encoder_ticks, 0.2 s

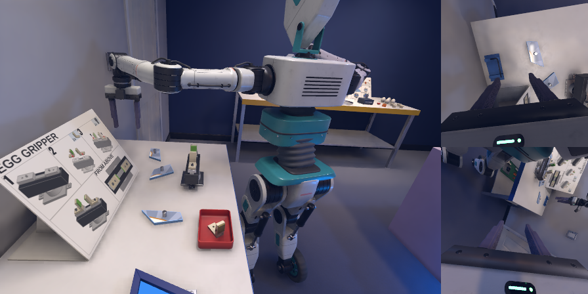R joints 96 61 -73 119 -56 69 -119, 373 -85 334, 1 68 -73, 0 73 68, 60. L joints 85 104 -83 78 -90 93 -41, 251 698 168, 0 0 -100, -26 -97 0, 80. Torso joints 380. Base. Camera -708 623 517, 84 -32 -43, -32 -94 8
3143,2737,1214,3405,1410,2836,691,60,3020,3237,1106,2935,1029,3107,1578,80,380,0,0,2048

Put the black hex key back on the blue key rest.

done
